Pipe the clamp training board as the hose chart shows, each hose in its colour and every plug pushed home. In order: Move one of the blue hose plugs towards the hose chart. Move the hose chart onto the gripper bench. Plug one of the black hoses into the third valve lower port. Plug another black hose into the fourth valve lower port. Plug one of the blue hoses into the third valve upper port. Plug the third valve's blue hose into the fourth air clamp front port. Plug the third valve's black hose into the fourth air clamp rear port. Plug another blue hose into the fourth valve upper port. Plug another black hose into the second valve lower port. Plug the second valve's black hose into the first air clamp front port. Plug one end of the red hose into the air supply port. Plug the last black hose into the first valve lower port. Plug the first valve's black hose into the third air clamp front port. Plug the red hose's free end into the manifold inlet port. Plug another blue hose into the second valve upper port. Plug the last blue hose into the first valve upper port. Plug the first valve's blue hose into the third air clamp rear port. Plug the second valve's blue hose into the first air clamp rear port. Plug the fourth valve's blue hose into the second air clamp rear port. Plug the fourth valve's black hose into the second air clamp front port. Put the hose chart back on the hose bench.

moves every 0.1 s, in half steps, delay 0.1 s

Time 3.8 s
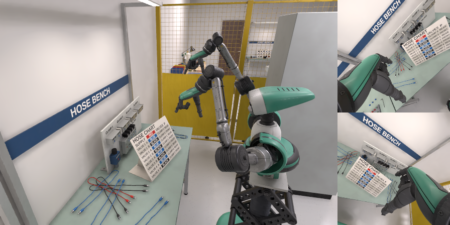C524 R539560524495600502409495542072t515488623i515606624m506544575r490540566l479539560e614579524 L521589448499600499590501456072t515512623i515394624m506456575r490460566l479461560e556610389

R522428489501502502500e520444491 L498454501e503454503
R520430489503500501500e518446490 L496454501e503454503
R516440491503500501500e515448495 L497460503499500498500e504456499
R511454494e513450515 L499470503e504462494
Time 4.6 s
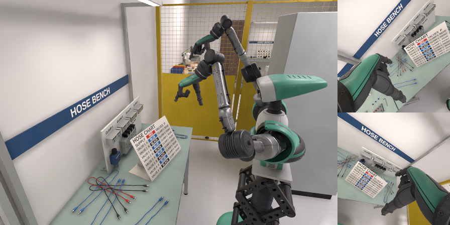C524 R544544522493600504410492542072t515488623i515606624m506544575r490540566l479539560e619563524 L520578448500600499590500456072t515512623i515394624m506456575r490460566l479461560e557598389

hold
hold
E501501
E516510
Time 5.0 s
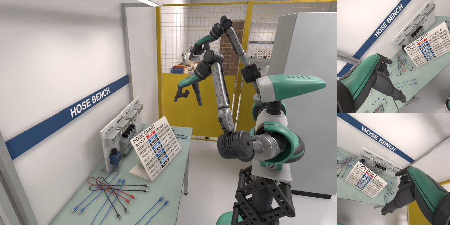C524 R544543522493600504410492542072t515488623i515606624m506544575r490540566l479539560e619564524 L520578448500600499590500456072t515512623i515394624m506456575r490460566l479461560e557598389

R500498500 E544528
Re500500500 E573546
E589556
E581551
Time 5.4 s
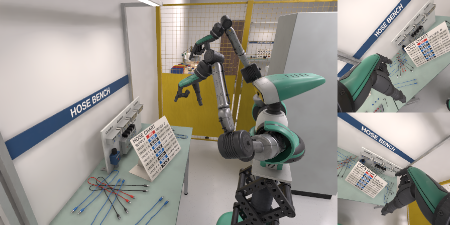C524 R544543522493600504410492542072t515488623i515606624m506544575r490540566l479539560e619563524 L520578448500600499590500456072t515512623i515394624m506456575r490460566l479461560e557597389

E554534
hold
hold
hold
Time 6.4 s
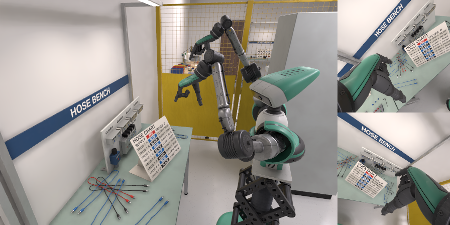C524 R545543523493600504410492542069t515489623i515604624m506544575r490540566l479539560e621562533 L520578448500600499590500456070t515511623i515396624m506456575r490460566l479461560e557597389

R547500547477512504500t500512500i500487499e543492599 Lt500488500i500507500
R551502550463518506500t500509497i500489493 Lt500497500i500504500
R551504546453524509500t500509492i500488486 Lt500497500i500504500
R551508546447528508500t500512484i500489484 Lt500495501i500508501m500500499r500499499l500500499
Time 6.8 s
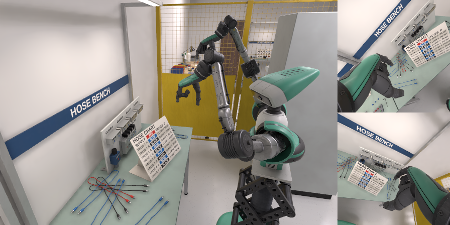C524 R554543532488598487414497552045t515504623i516586621m506544575r490540566l479539560e630562554 L520578448500600499590500456053t515500625i516406625m506456575r490460566l479461560e557597389

R553510548445528506500t501510485i501490489 Lt500499500i500502500r500499500l500500499
R551512548445530504500t501510490i502490496 Lt500496500i500504500
R551514546447530502500t501511496i501490499 Lt500490500i500511500m500500497r500500498l500500498
R552518542447530502500t501510499i501495500 Lt500501500i499500500m500500501r500501500l500500501
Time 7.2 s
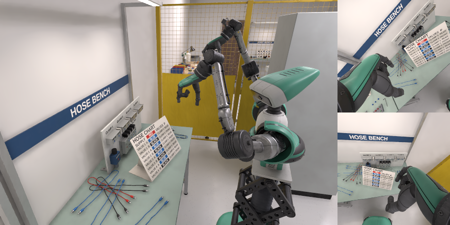C524 R564545540477586455427515566025t517518607i517572608m506544575r490540566l479539560e639569573 L520578448500600499590500456046t515495625i516412626m506456574r490459566l479461559e557597389

R554520542448530500500t501509499i501495500 Li500494500m500500501r500500501l500500501
R556522544446530500500t499498499i500498499m500500499l500500499 Lt500506499
R556522544446530498500t500502498i501492497m500500497r500500497l500500498
R554526542448530496500t500499500i500499500m501500500r499500500l500500499e565554549
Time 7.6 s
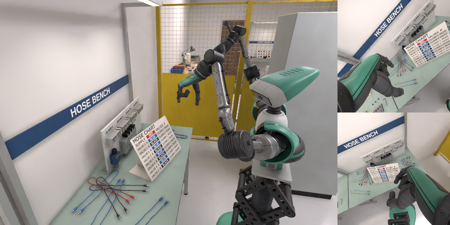C524 R575549548463564432441541570015t517525606i518566607m506544574r490540566l479539559e650580587 L520578448500600499590500456049t515497625i515409626m506456574r490460566l479461560e557597389

R554526540448530496500t501502501i500500501m500500501r500500501l500500501
R556528538448530494500t500501501i500500501r500500501l500500501
R556530536449530492500t500508498i501492497m500500498r500500498l500500499
R557532534449530492500t500502500i500501500m500500501r499500500l501500500
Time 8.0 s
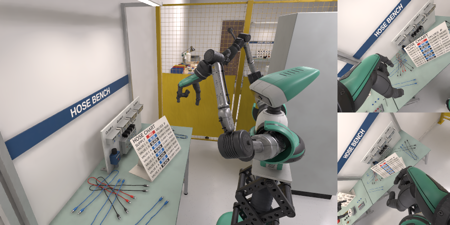C524 R585553555448538423458567561011t517527606i518564607m506543574r490540566l479539560e664593595 L520578448500600499590500456049t515497624i515409626m506456574r490460566l479461560e557597389

R557530532449530492500i499503501m500500501r500500501
R555532532447530490500l500500501
R555534532447530488500
R555536530449530488500
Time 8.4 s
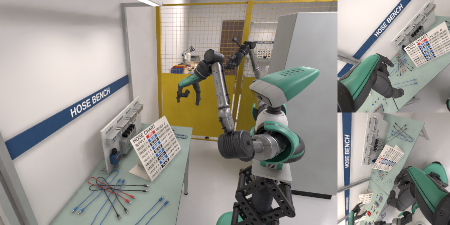C524 R596559562433512427473588539010t517529606i518565607m506543574r490540566l479539560e677606598 L520578448500600499590500456049t515497624i515409626m506456574r490460566l479461560e557597389

R555534530449528486500
R553532528449528486500
R551532528449528484500
R549536528449528484500
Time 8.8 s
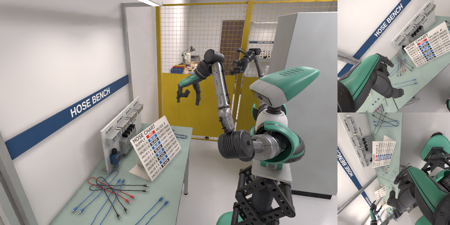C524 R607565569419494442486599508010t517529606i517565608m506543574r490540566l478539560e689619596 L520578448500600499590500456049t515497624i515409626m506456574r490460566l479461560e557597389

R545536529450528482500
R543536527450528482500
R544536525450528482500
R542536525450528480500
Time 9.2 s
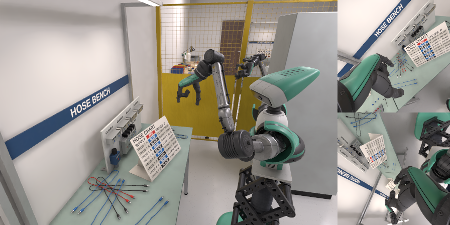C524 R614571575409487461495597478010t517529606i517565608m506543574r490540566l478539560e697627592 L520578448500600499590500456049t515497624i515409626m506456574r490460566l479461560e557597389

R540536524450526480500e529540475
R536536524450526478500
R536534524450528478500
R532534524450528476500
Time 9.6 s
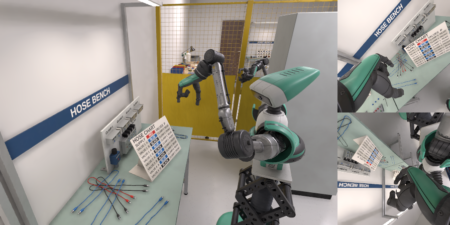C524 R623580582401491487500581442010t517529606i517565608m506543574r490540566l478539560e705637585 L520578448500600499590500456049t515497624i515409626m506456574r490460566l479461560e557597389

R532534522450528476500
R528534519450528476500
R524534519452528477500e521516476 L498500498
R520536516452528475500 L489508491500504498500e507502489
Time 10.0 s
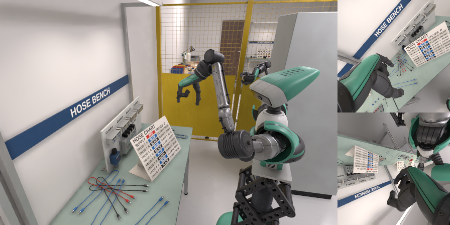C524 R629588587400506508497556417010t517529606i517565608m506543574r490540566l478539560e711640579 L520578448500600499590500456049t515497624i515409626m506456574r490460566l479461560e557597389

R518536516452528475500 L476520481502508496500e513510477
R514534516452528475500 L465542474505514492500e514528465
R512536515453530473500 L461572470509520487500
R508534515455530473500 L461600470511522487500
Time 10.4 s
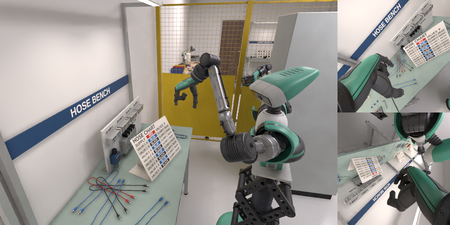C524 R633597591407529521487526404010t517529606i517565608m506543574r490540566l478539560e715641574 L515584445504600501586497450049t515497624i516409626m506456574r490460566l479461560e559603383

R506534517457530471500 L463622470511520487500
R502534516457532471500e516488484 L467632474511516491500
R500534516457534471500e516484484 L470634481511512491500
R496534516459534471500e513480487 L473634485511508493500
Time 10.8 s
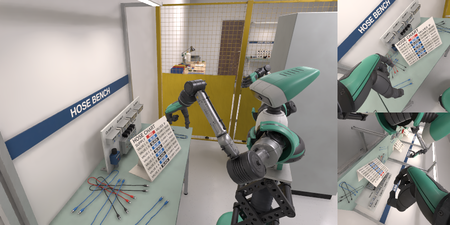C524 R635605595421554527468501405010t517529606i517565608m506543574r490540566l478539560e719638570 L508609439512599508579495438049t515497624i516409626m506456574r490460566l479461560e567616372

R494534515459536471500e513476487 L478636483511506495500
R490534515461536472500e509474493 L478636481508504497500
R486534515463538472500 L480634480508502497500
R484532516465540470500 L482634482508502499500
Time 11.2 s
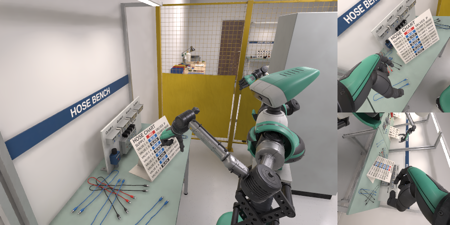C524 R634613598441577526444484419010t517529606i517565608m506543574r490540566l478539560e721633568 L503636436517598513576496435049t515497624i516409626m506456574r490460566l479461560e576622365

R482530516465540470500 L483632486508500499500
R482528518467542472500 L485634488
R482530520469544472500e500466504 L487636491504498500500
R481528522471546473500e493468511 L487638493502496502500
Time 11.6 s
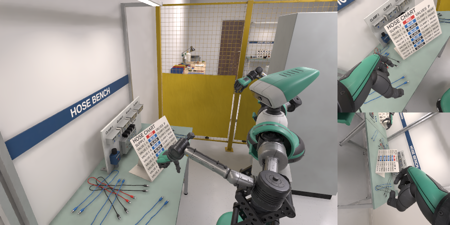C524 R632620601466592518419481444010t517529606i517565608m506543574r490540566l478539560e721624569 L500664433518597517575498434049t515497624i516409626m506456574r490460566l479461560e580624363

R479524524473548473500 L487638495502494502500
R479524526475550475500 L486640496500494504500
R481524528479550476500 L487638495497494506500
R484524532482546480500 L490622495495494508500
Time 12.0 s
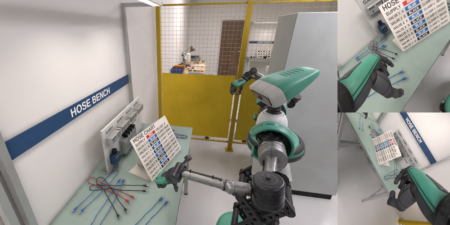C524 R629626606488599507403490478010t517529606i517565608m506543574r490540566l478539560e719616572 L498692432516597519578499437049t515497624i516409626m506456574r490460566l479461560e577626365

R488520537486538484500 L496598496493492507500
R493514525493522491500 L498556498
R499504510498508496500 L500520502
hold
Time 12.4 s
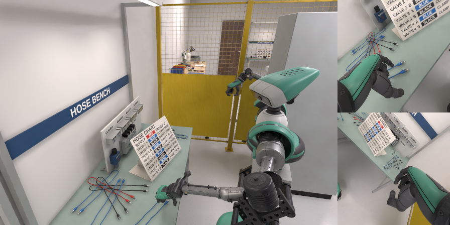C524 R627630611499600500400499500010t517529606i517565608m506543574r490540566l478539560e717613574 L497709431512598516580500440049t515497624i516409626m506456574r490460566l479461560e574628367

hold
hold
hold
hold
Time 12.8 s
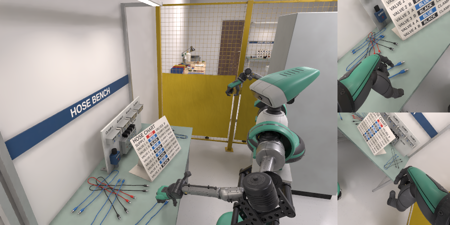C524 R627629611500600500400500500010t517529606i517565608m506543574r490540566l478539560e717613574 L497709431512598516580500440049t515497624i516409626m506456574r490460566l479461560e574628367

L498498500
R500500500
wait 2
R502506520 L500520500
R502510536 L500536500
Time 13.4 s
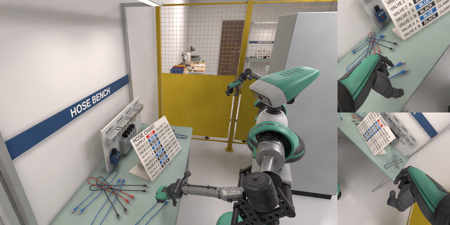C524 R627630612500600500400500500010t517529606i517565608m506543574r490540566l478539560e716613574 L496710431512598516580500440049t515497624i516409626m506456574r490460566l479461560e574628367

R501508530e493506511 L500530500
R500504514e497506506
Re500504502
hold
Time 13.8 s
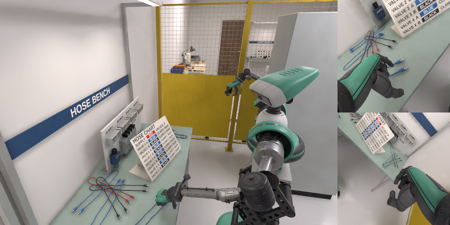C524 R627631617499600500400499500010t517529606i517565608m506543574r490540566l478539560e715613576 L496714431512598516580500440049t515497624i516409626m506456574r490460566l479461560e572629368

R500498498
hold
hold
L500500500
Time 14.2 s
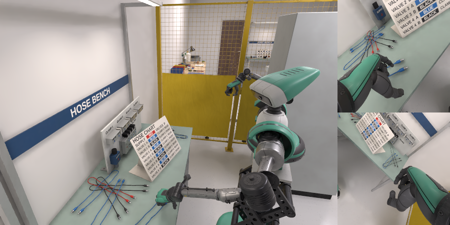C524 R627631616500600500400500500010t517529606i517565608m506543574r490540566l478539560e715613576 L496714431512598516580500440049t515497624i516409626m506456574r490460566l479461560e572629368

hold
hold
L509520513498504500500
L516540524498506500500
L512546521500506500500
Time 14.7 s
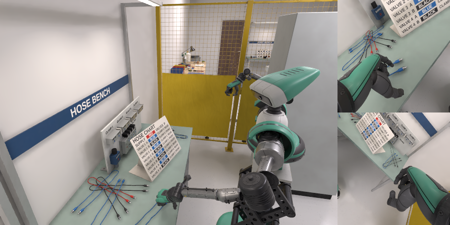C524 R627631616500600500400500500010t517529606i517565608m506543574r490540566l478539560e715613576 L498718434512598515579499438049t515497624i516409626m506456574r490460566l479461560e571630369

L503534506
L500518500
L500508500t500499499i500501499
L500508500t499496495i499503496
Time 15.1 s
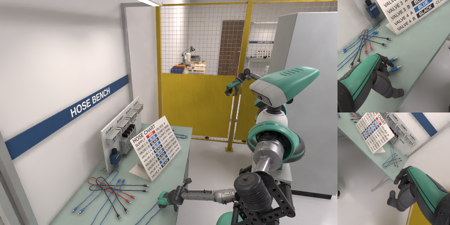C524 R628631616499600500400499500010t517529606i517565608m506543574r490540566l478539560e715613576 L498722435512598515578500437050t515497624i516409626m506456574r490460566l479461560e569632370

L500512502t499494493i499505494
L500518502t499494493i499506492
L502520502t500494492i500506493
L502520500t500494491i500506492
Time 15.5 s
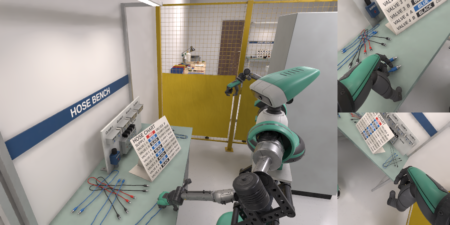C524 R627631616500600500400500500010t517529606i517565608m506543574r490540566l478539560e715613576 L498724435512598515578500437040t515491615i515416616m506456574r490460566l479461560e568632371

L502520500t501491491i501507491
Li502512494
L502508500t501495498i501506497
Lt500495500i500504500
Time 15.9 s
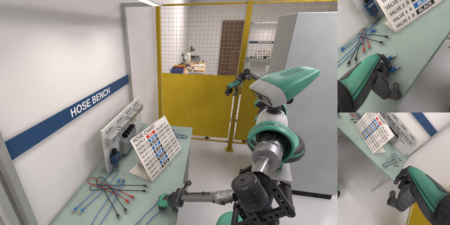C524 R627631616500600500400500500010t517529606i517565608m506543574r490540566l478539560e715613576 L498726435512598515578500437026t516482606i516426608m506456574r490460566l479461560e568633372

Lt500496500i501503499r500500499
Lt501489497i502511496m500500498r500500497l500500498
L500502500t501483495i503517493m500500497l501500497
Lt502481493i503517492m500500497r500500497
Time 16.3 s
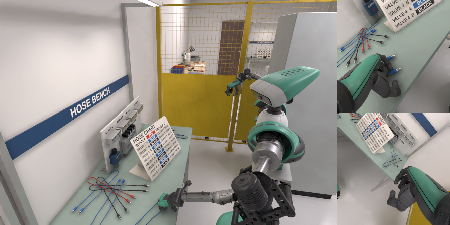C524 R627631616500600500400500500010t517529606i517565608m506543574r490540566l478539560e715613576 L498727435512598515578500437010t517471604i518436604m506456572r490460564l479461558e568633372

Lt502485495i502513495m500500497r500500497l501499497
Lt502489497i502510498m500500497r500500497
Lt502488495i502511497m500500497r500500497l500500498
Lt502485492i502512496m500500497r500500497l500500498
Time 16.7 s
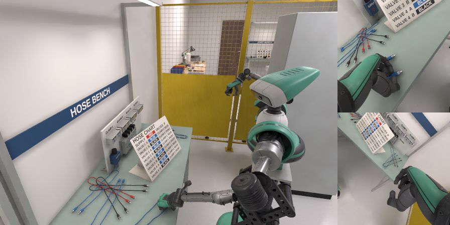C524 R627631616500600500400500500010t517529606i517565608m506543574r490540566l478539560e715613576 L498726435512598515578500437001t519465605i520442604m506456568r491460561l479460555e568633372

Lt501483490i501514494m500500497l500500498
Lm500500497r499499497l500499498
Lt500488493i499511496m500500497l500499498
Lt500492495i499508497m500500497r500499497l500499498
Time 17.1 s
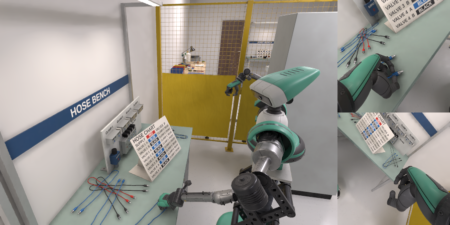C524 R628631616500600500400500500010t517529606i517565608m506543574r490540566l478539560e715613576 L498726435512598515578500437000t519464606i521442606m506456564r490459557l479459552e568633372

L502508502t499497498i498504499m500500497l500499498
L504508504t499503500i497499501m500499497r500499498l500499498
Lt500503501i499498501m500499502r499499501l500500501
Lt500503502m500500506r500500505l501501504
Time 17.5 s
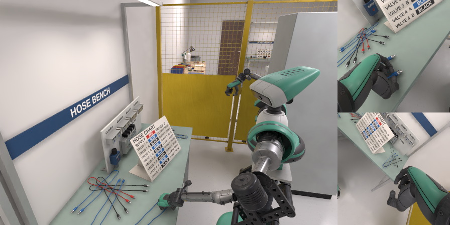C524 R627631616500600500400500500010t517529606i517565608m506543574r490540566l478539560e715613576 L499727436512598515578500437003t518466605i519441607m506455562r490458555l478458550e568633372

Lm500501508r500501507l501502506
Lt500504501i499495501m500501507r500501506l501502505
Lt500504502r500500502l500500502
L500500500t500506502i499494501m500500503r500500502l500500502
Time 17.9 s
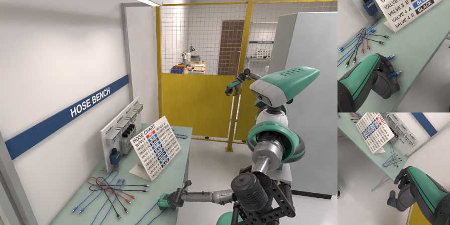C524 R627631616500600500400500500010t517529606i517565608m506543574r490540566l478539560e715613576 L498727436512598515578500437007t518469606i518437607m506457571r490459563l479461556e568633372

Lt499507501i499493500m500500502r500500502
L500500500t499508501i499492500m500500503r500501503l500501503
Lt499507500r500500502l500500502
Lt499506501r500500502
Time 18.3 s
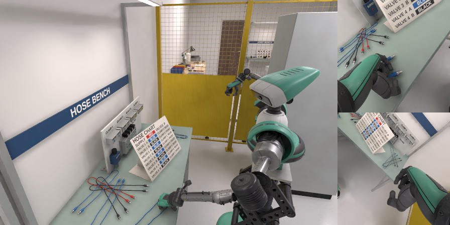C524 R627631616500600500400500500010t517529606i517565608m506543574r490540566l478539560e715613576 L498727436512598515578500437019t517476606i517428607m506457574r490460565l478461559e568633372

Lt499505500r500500501
hold
hold
L504502500500512500500i500501500
